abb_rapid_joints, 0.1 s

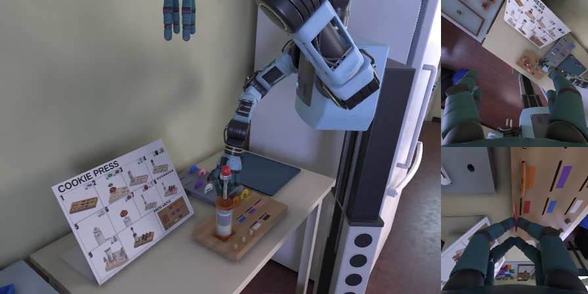R joints 40 42 -89 115 32 -59 -63, 343 -53 111, 21 29 -94, -81 59 0, 0, tips 19 -4 130, 19 9 131, -19 5 130, -19 -5 130. L joints 136 34 -100 75 -56 115 -45, 449 194 669, 0 0 -100, 0 -100 0, 112, tips 19 66 131, 19 -66 131, -19 -66 131, -19 66 131. Torso joints 886. Base. Camera 350 978 745, 1 -91 -41, -100 -2 2
T_ROB_R: MoveAbsJ [39.9,41.9,-88.5,114.5,32.4,-58.8,-62.9], vmax, fine, tool0;
T_ROB_R: g_MoveTo 0.0;
T_ROB_R: Set_thumb [19.0,-3.9,130.0];
T_ROB_R: Set_index [18.6,8.7,131.0];
T_ROB_R: Set_middle [-18.6,4.9,129.7];
T_ROB_R: Set_ring [-18.6,-4.8,129.7];
T_ROB_L: MoveAbsJ [136.2,34.4,-99.6,75.2,-56.2,115.4,-44.6], vmax, fine, tool0;
T_ROB_L: g_MoveTo 111.7;
T_ROB_L: Set_thumb [18.6,66.1,131.0];
T_ROB_L: Set_index [18.6,-66.1,131.0];
T_ROB_L: Set_middle [-18.6,-66.1,131.0];
T_ROB_L: Set_ring [-18.6,66.1,131.0];
Set_torso [886.1];
Set_base [0.0,0.0,0.0];

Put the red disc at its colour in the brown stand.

T_ROB_R: MoveAbsJ [36.9,38.9,-89.3,111.0,26.6,-55.1,-60.6], vmax, fine, tool0;
T_ROB_R: Set_thumb [18.9,15.2,119.0];
T_ROB_R: Set_index [18.6,-23.3,109.7];
T_ROB_R: Set_middle [-18.6,-22.5,110.0];
T_ROB_R: Set_ring [-18.6,22.5,110.1];
T_ROB_L: MoveAbsJ [136.2,34.4,-99.6,75.2,-56.1,115.4,-44.6], vmax, fine, tool0;
Set_base [0.1,0.0,0.0];
